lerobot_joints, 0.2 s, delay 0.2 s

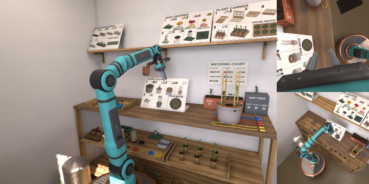R joints 11 -13 92 -18 95 -108, 504 -155 304, 4 -32 -95, -100 -8 -1, 35. Base. Camera -769 -604 501, 86 46 -22, 47 -88 -5
{"j1.pos": 10.8, "j2.pos": -12.9, "j3.pos": 92.1, "j4.pos": -18.1, "j5.pos": 94.7, "j6.pos": -107.6, "grip.pos": 32, "forward.pos": 0.0, "left.pos": 0.0, "turn_left.pos": 0.0}

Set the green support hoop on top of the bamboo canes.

{"j1.pos": 1.7, "j2.pos": -12.2, "j3.pos": 89.7, "j4.pos": -5.9, "j5.pos": 101.3, "j6.pos": -95.6, "grip.pos": 32, "forward.pos": 0.0, "left.pos": 0.0, "turn_left.pos": 0.0}
